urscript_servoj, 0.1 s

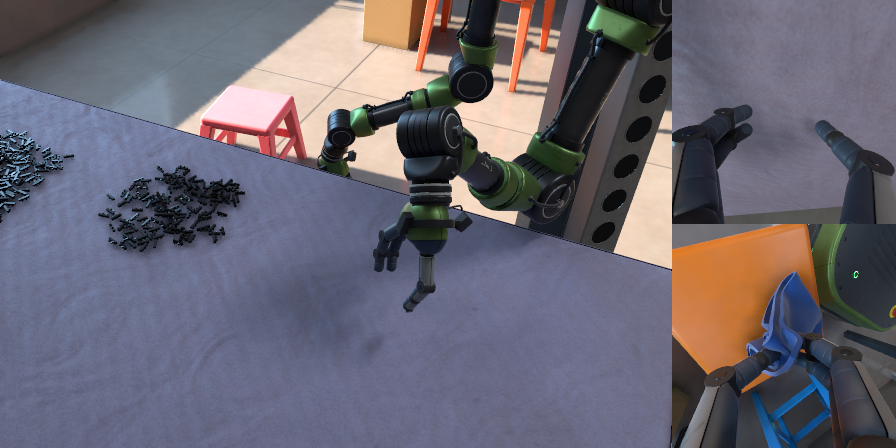R joints 25 -5 73 -12 -54 -139, 350 -331 398, -19 33 -92, -46 80 38, 4, tips 0 -10 143, 12 12 145, -12 12 145. L joints 14 17 115 -34 -106 -115, 549 385 807, 26 -5 -96, -1 100 -6, 69, tips 0 44 146, 12 -42 147, -12 -43 147. Torso joints 431. Camera 927 1075 1536, -29 -73 -62, -94 35 3
servoj([0.4283, -0.0889, 1.2719, -0.2152, -0.9415, -2.4184]) # right
rq_move(246) # right
set_thumb([0.000, -0.010, 0.143]) # right
set_index([0.012, 0.012, 0.145]) # right
set_middle([-0.012, 0.012, 0.145]) # right
servoj([0.2489, 0.2941, 2.0148, -0.5941, -1.8499, -2.0067]) # left
rq_move(115) # left
set_thumb([0.000, 0.044, 0.146]) # left
set_index([0.012, -0.042, 0.147]) # left
set_middle([-0.012, -0.043, 0.147]) # left
set_torso([0.431])

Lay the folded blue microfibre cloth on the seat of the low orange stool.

servoj([0.4624, -0.0208, 1.1544, -0.1934, -0.8812, -2.5172]) # right
rq_move(255) # right
set_thumb([0.000, 0.001, 0.138]) # right
set_index([0.012, 0.002, 0.142]) # right
set_middle([-0.012, 0.003, 0.141]) # right
rq_move(114) # left
set_index([0.012, -0.043, 0.147]) # left
